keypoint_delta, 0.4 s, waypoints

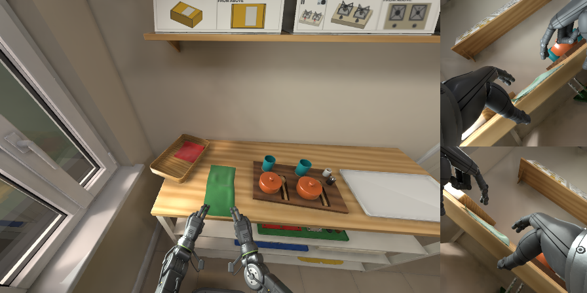R 61 656 266, -20 57 79, -14 -82 56, 70, tips 12 -2 104, 20 81 105, 6 81 105, -9 34 56, -18 33 50. L -66 655 275, 30 57 76, -21 82 -53, 75, tips 12 4 104, 20 -84 105, 6 -83 105, -8 -34 55, -18 -33 50. Base. Head 4 42. Camera 1528, 0 67 74, 100 0 0

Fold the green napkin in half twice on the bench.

R497512501t500500500i500500500m500500500r500500500l500500500 L499514501502497501501505497t500501500m500499500l500500500 B500500500
